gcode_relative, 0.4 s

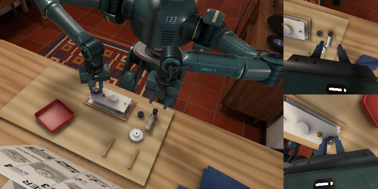R 400 -123 60, 0 0 -100, 64 -77 0, 26. L 396 140 132, 0 0 -100, -1 100 0, 45. Base. Camera 875 207 737, -62 -17 -77, -39 91 11

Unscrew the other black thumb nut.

T1 G91 G1 X0.2 Y-0.3 Z0.1 A0.0 B0.0 C40.8 S0.2
